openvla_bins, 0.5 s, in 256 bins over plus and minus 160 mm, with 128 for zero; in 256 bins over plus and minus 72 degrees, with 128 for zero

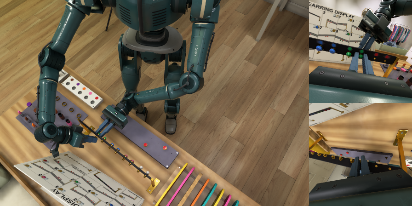R -259 154 973, 59 24 77, -71 -29 64, 6. L -234 130 990, -62 70 -36, -79 -53 31, 13. Base. Camera 1037, -3 -48 -88

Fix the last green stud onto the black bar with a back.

131 125 130 128 128 128 15 128 128 128 128 128 128 0 128 128 128
